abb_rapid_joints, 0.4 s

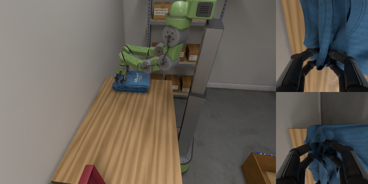R joints -2 4 46 41 154 94 -40, 602 -172 90, 20 5 -98, -95 -23 -21, 12, tips 18 -15 146, 18 13 145, -18 13 145, -18 -13 145. L joints -26 9 40 43 22 -98 70, 564 -3 90, 20 5 -98, -95 -22 -21, 11, tips 18 15 145, 18 -13 145, -18 -13 145, -18 13 145. Torso joints 832. Base. Camera -25 1089 868, 28 -76 -59, -94 -35 0
T_ROB_R: MoveAbsJ [-1.8,3.8,46.3,40.6,154.0,94.2,-40.3], vmax, fine, tool0;
T_ROB_R: g_MoveTo 12.3;
T_ROB_R: Set_thumb [18.3,-15.4,145.8];
T_ROB_R: Set_index [18.4,12.9,145.2];
T_ROB_R: Set_middle [-18.4,12.6,144.9];
T_ROB_R: Set_ring [-18.4,-13.2,145.1];
T_ROB_L: MoveAbsJ [-26.2,8.5,39.8,42.8,22.5,-98.2,69.9], vmax, fine, tool0;
T_ROB_L: g_MoveTo 11.4;
T_ROB_L: Set_thumb [18.2,14.9,145.5];
T_ROB_L: Set_index [18.4,-12.5,145.0];
T_ROB_L: Set_middle [-18.4,-12.8,145.1];
T_ROB_L: Set_ring [-18.4,12.9,144.9];
Set_torso [831.9];
Set_base [0.0,0.0,0.0];

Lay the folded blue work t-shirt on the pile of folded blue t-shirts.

T_ROB_R: MoveAbsJ [-1.8,3.5,47.0,40.9,153.6,95.1,-40.6], vmax, fine, tool0;
T_ROB_R: g_MoveTo 36.5;
T_ROB_R: Set_thumb [18.4,-22.4,147.0];
T_ROB_R: Set_index [18.4,29.4,147.5];
T_ROB_R: Set_middle [-18.4,24.3,146.8];
T_ROB_R: Set_ring [-18.4,-22.5,146.5];
T_ROB_L: MoveAbsJ [-26.4,7.5,40.8,43.7,22.2,-98.8,70.5], vmax, fine, tool0;
T_ROB_L: g_MoveTo 31.9;
T_ROB_L: Set_thumb [18.6,23.7,146.2];
T_ROB_L: Set_index [18.4,-23.7,146.3];
T_ROB_L: Set_middle [-18.4,-23.7,146.5];
T_ROB_L: Set_ring [-18.4,30.2,147.7];
Set_base [0.1,0.1,0.0];
